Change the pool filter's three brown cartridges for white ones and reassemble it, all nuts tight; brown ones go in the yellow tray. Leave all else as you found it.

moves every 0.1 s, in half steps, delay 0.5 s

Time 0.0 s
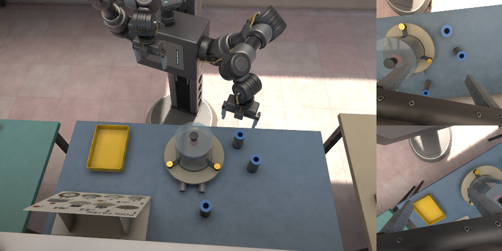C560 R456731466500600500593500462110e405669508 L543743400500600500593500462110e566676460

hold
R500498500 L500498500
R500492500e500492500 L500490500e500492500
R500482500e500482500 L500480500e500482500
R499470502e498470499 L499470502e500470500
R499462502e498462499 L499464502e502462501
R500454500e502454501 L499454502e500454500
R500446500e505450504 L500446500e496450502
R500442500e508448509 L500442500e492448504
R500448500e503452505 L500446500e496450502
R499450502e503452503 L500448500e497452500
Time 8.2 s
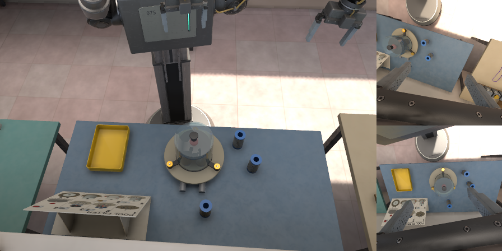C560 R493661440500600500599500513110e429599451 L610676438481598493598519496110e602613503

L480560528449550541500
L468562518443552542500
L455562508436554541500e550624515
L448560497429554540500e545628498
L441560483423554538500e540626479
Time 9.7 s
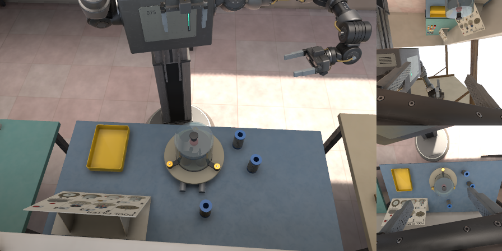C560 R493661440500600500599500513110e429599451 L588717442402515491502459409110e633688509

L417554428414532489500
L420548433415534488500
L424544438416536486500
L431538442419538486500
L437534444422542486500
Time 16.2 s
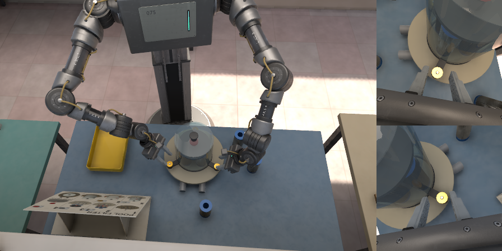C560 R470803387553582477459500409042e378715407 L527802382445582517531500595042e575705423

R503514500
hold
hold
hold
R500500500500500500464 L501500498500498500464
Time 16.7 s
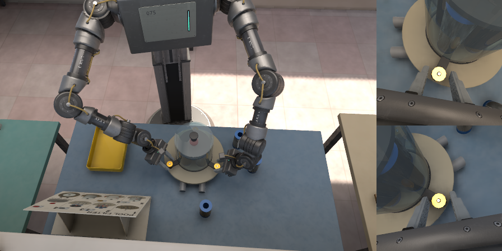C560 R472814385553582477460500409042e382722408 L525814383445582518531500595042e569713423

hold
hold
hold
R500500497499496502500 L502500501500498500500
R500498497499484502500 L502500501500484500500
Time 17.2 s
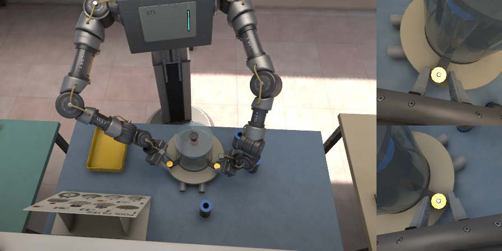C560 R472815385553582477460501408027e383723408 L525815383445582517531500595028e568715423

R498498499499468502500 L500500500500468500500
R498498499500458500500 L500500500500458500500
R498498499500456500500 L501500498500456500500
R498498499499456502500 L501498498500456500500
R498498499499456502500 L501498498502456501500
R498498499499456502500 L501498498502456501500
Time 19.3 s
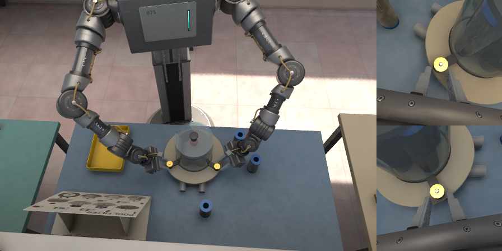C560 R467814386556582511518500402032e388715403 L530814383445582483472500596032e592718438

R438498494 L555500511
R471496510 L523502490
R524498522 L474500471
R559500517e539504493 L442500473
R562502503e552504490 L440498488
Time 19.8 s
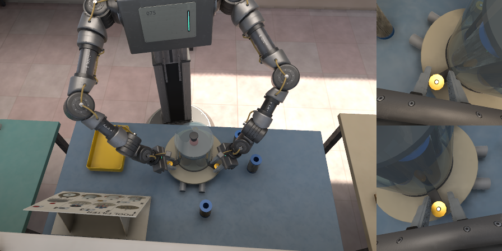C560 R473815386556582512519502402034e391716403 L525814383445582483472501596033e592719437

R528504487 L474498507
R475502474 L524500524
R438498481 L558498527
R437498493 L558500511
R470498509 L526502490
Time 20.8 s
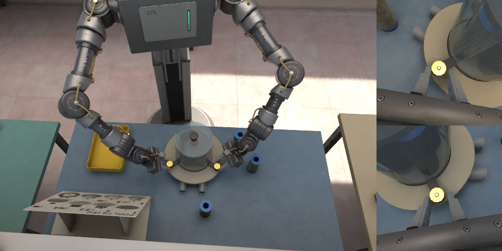C560 R468814385556582511518501402032e389714403 L529814384445582483472501596032e593719438

R440498482 L560498528
R435498494 L558500511
R471496510 L526500490
R525498523 L475500470
R560500518 L443502475
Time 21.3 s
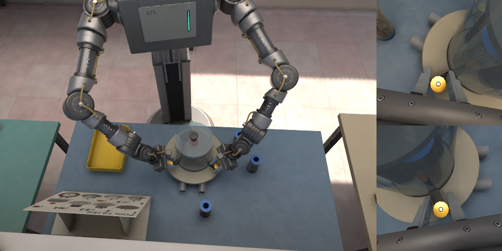C560 R476815386556582511519501402033e395716402 L521815382445582484472500596033e589720436

R560502505 L442498489
R528504487 L474500507
R491502485 L508500512
R468500495 L531500507
R466500498 L529500503
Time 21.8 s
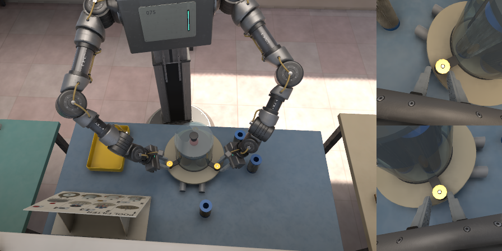C560 R469814386557582510517499402033e389715403 L529815382445582485472500596033e591719437

hold
hold
hold
hold
R485498490 L516500513
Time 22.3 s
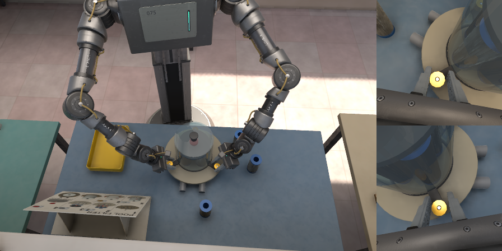C560 R474814386556582511518501402033e393716403 L524815382445582484472500596032e589720436

R470498483 L528498520
R468498495 L529500505
R487500513 L510500485
R530500524 L471500472
R560502521 L440500475
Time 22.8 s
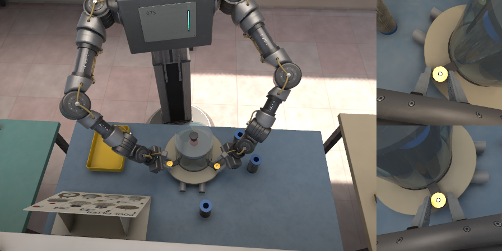C560 R472814386556582511518500402032e392715403 L526815382445582484472500596032e590719437

R560502505 L440498488
R528504487 L472500509
R475502474 L522500523
R441498481 L557500525
R437498493 L556500510
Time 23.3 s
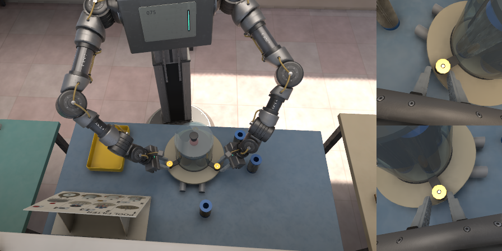C560 R469814386556582510518500402033e388715403 L529815382445582485472500596033e591719437

R470496509 L526500490
R524498522 L476498473
R559502517 L442500473
R562502503 L443500488
R527504486 L474500510
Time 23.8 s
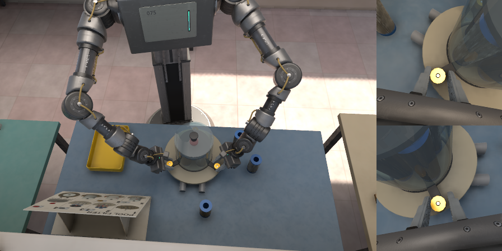C560 R470814385556582512519501402033e389715403 L528815384445582483472501596032e593719438

R475502474 L524500524
R438500481 L557498528
R437500493 L555500511
R471498507 L526500490
R526500521e513498497 L474498471
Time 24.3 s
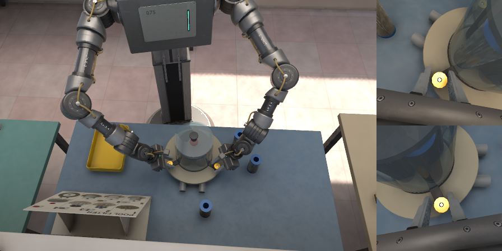C560 R475814387557582510518500402032e393716403 L522815381445582484473500596032e587720435

R560502518 L442500473
R562500503 L444498490
R528502487 L477500510
R475500474 L527502527
R440500479 L558500527
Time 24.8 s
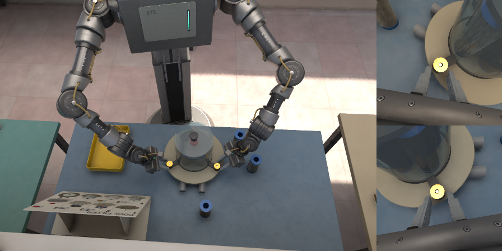C560 R468814386556582510518500402033e389715403 L529814382445582484472500596032e591719437

R439500492 L555502508
R471500510 L523502488
R524500522 L475500470
R557500518 L443500475
R560500505 L446500490
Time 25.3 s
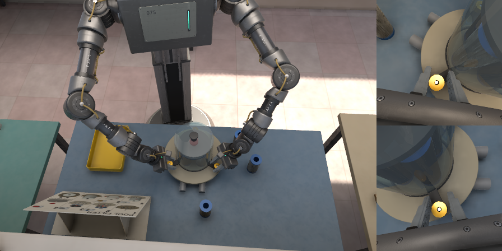C560 R475814386556582512519501402034e395716402 L523814382445582483472501596032e589720436

R528500487 L477500510
R475500474 L527500527
R438496481 L558498527
R438498494 L555502508
R471498510 L524502489
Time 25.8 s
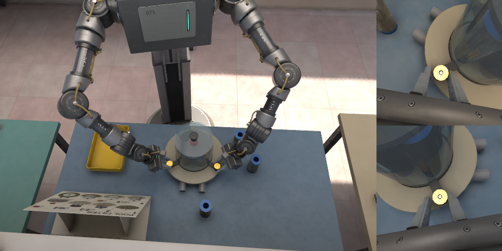C560 R474814387557582510518500402033e394716403 L523815381445582485473499596032e587720435

R510502513 L488500480
R532500502 L469498490
R532498498 L471498497
R517498498 L484498497
hold
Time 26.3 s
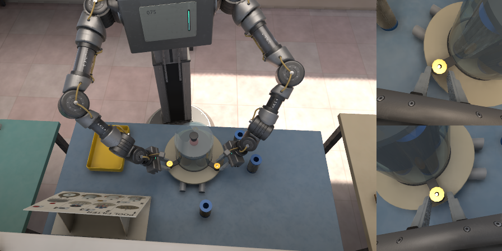C560 R468814384556582511518500402032e389714403 L529815384445582483472500596032e593719439

L497498500
R500498500500500500468 L499498502500500500468
hold
hold
hold
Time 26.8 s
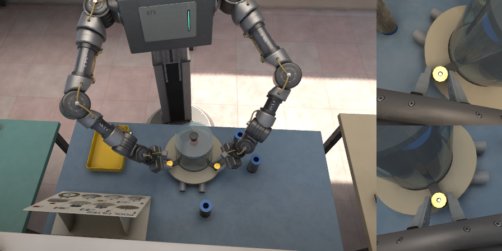C560 R472814386556582511518500402032e391715403 L525814382445582484472500596032e590719437

hold
R501492498 L501492498
R500484500 L503484500
R500484500
L500492500
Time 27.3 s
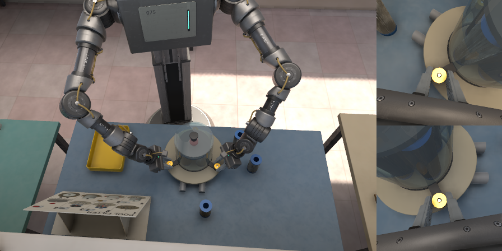C560 R472814386556582511518500402028e392715403 L525814382445582484472500596027e590719437

hold
hold
hold
R501476498 L507478501
R502456504500502500500 L514454501
R498466532500506500500 L534426502500502500500
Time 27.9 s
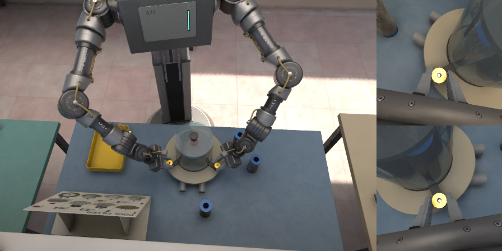C560 R472812386556582511518500402028e391713402 L525812382445582484472500596027e591718437

R494500565500508500500 L548412508500506500500
R491530581500508500500 L556406517500506500500
R492544573 L549418532502506501500
R494546549501502498500 L526470547502506501500
R498540522e504526508 L500528557502508501500
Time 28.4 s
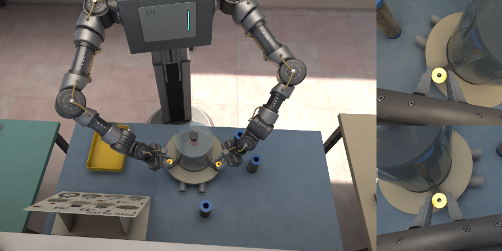C560 R472806386556582510517500402028e389711402 L527807382445582484472500596027e593716437

R499526504500502500500 L474578551
R500514500 L461594535500506500500
L459594526
L465582518498504499500e463548488
L480562512
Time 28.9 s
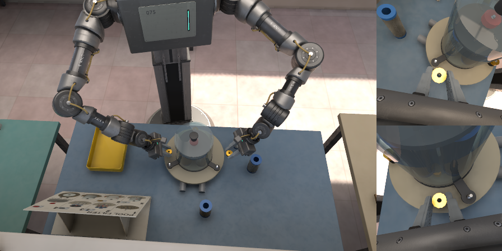C560 R471815401557582508513500401028e383718406 L536793390444582487477500597027e606705445

L491546505
L500528503
L500514500
hold
hold
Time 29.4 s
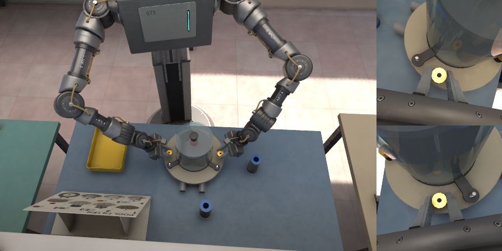C560 R470817401557582507512500401028e384719406 L528813396444582489481500598027e599717443

R502500501500500500515 L500502500500500500515
R502500501500500500513 L500502500500500500512
hold
R500500500
R498496499 L500494500
R496476499 L504474501
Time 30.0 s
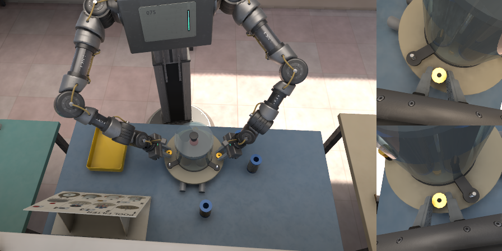C560 R470817401557582507512500401028e384719406 L528817397444582489481500598027e597720443

R492456501 L509450502500500500518
R496448515500510500500 L512428502501498498500
R502456530500520500500 L509414502501498496500
R512470546500532500504 L504398501503496493500
R518478554500538500500 L503386500503494490500
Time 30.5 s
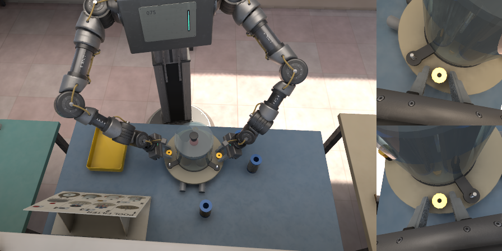C560 R471817402557582507512500401041e384719406 L528817397444582489481500598039e597720443

R522484559500542500500 L503378500504492488500
R523486557500542500500 L502376501504492488500
R524488556500542500500 L493376502504492488500e501414483
R528488554500542500500 L475382503504492488500e486414473
R532490546498542499503 L445404504506492487500
